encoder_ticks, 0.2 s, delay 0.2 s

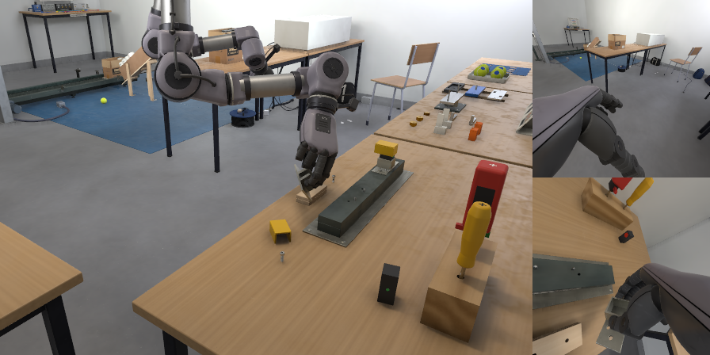R joints -9 19 103 -10 -108 85, 284 -453 96, -28 15 -95, -4 -99 -14, 27, tips 16 25 124, 22 67 126, 5 67 125, -12 43 56, -28 40 51. L joints -21 5 120 139 78 -58, 360 326 103, 60 13 -79, 25 -97 3, 96, tips 15 12 123, 26 -105 124, 5 -106 125, -16 -106 122, -40 -102 103. Torso joints 588. Base. Camera 39 -1236 475, 17 89 -43, 98 -18 2
1940,2265,3215,1932,814,3010,27,16,25,124,22,67,126,5,67,125,-12,43,56,-28,40,51,1805,2104,3412,3632,2936,1388,96,15,12,123,26,-105,124,5,-106,125,-16,-106,122,-40,-102,103,588,0,0,2048

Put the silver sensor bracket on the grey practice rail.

1994,2165,3153,1718,877,3315,12,18,52,115,21,51,121,5,56,120,-12,43,56,-27,40,51,1805,2105,3411,3634,2936,1388,96,15,12,123,26,-105,124,5,-106,125,-16,-106,122,-40,-102,103,588,0,0,2048
